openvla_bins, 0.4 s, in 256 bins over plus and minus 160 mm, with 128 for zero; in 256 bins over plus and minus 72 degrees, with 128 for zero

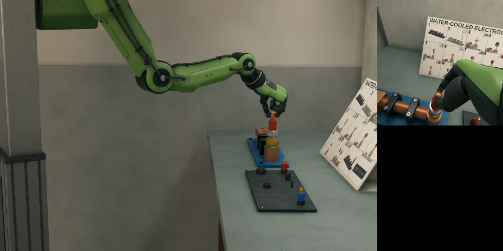R 270 -38 2007, 3 79 61, 100 2 -8, 5, tips 15 32 125, 16 60 125, 7 44 66, -10 41 58. Base. Camera 560, 1 -98 -22

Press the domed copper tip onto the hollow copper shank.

128 128 128 128 128 128 45 128 120 128 127 135 128 128 128 131 128 128 131 128 128 128
